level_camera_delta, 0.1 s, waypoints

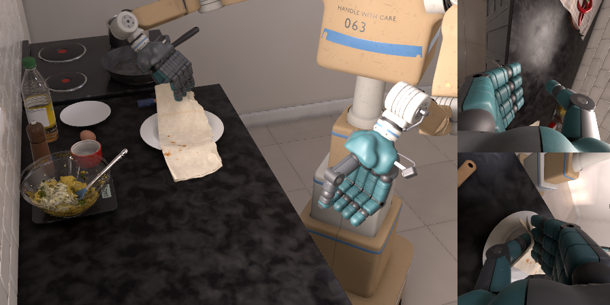R -157 857 1609, 66 73 -20, 62 -67 -40, 0, tips 0 -16 181, 43 5 184, 14 5 184, -14 5 184, -43 5 184. L 243 802 962, -53 78 -32, -66 -62 -41, 50, tips 0 40 181, 43 -36 184, 14 -36 184, -14 -36 184, -43 -36 184. Camera 981, 0 57 82, 100 0 0

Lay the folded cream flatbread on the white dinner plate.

R510520550501503500500t500517493i500493497m500493497r500493497l500493497 L500500500500500500501t500501500i500501500m500500500r500500500l500501500
